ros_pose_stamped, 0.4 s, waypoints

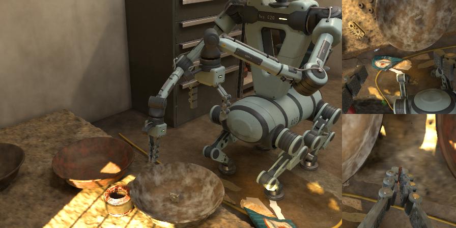R 618 -203 251, 17 3 -98, 9 -100 -1, 4. L 625 102 563, 0 0 -100, 0 -100 0, 116. Camera 1383 747 1025, -61 -67 -42, -73 68 -1
right_pose: {position: {x: 0.6184, y: -0.2033, z: 0.2506}, orientation: {x: -0.995, y: -0.045, z: -0.087, w: 0.010}}
right_gripper: {position: 0.0040}
left_pose: {position: {x: 0.6248, y: 0.1016, z: 0.5634}, orientation: {x: 1.000, y: 0.000, z: 0.000, w: 0.000}}
left_gripper: {position: 0.1160}

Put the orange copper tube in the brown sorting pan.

right_pose: {position: {x: 0.6308, y: -0.2480, z: 0.2983}, orientation: {x: -0.993, y: -0.001, z: -0.119, w: 0.002}}
right_gripper: {position: 0.0004}
left_pose: {position: {x: 0.6248, y: 0.1016, z: 0.5635}, orientation: {x: 1.000, y: 0.000, z: 0.000, w: 0.000}}
